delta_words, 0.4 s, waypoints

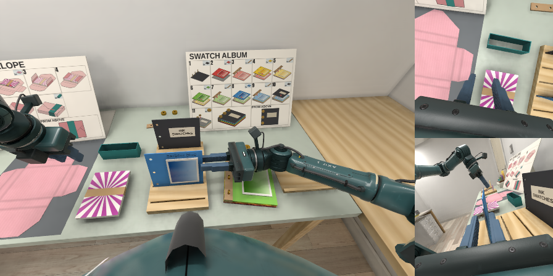R -7 384 287, -100 0 -8, -8 12 99, 21. L -362 358 287, -3 95 31, 100 2 4, 34. Base. Head -5 45. Camera 490, 0 71 71, 100 0 0

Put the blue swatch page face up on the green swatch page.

R left 21 near 2 tipaway 0 close 1 L right 0 B500500500 E500500
